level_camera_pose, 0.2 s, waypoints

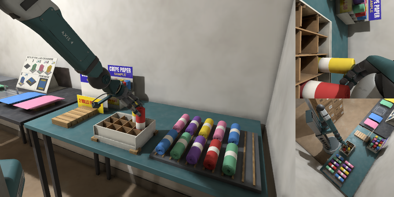R -39 302 730, 64 76 1, 1 -2 100, 43, tips 15 18 125, 22 75 125, 4 76 125. Base. Camera 432, 0 32 95, 100 0 0
R490575432564576501501498600043t500500500i500500500m500500500 B500500500

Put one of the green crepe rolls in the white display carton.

R490575432565576501501498600044t500499500i500501500
